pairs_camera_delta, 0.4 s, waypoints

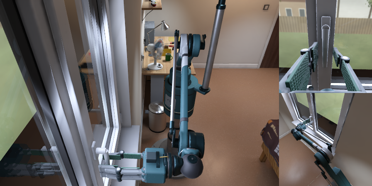R -117 260 744, -100 -1 6, 5 -58 82, 50. Camera 2032, -2 -82 -57

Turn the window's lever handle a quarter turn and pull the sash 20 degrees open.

position x=-5 y=+0 z=+0 rotation rx=+0.3 ry=+0.1 rz=-0.4 grip=-20
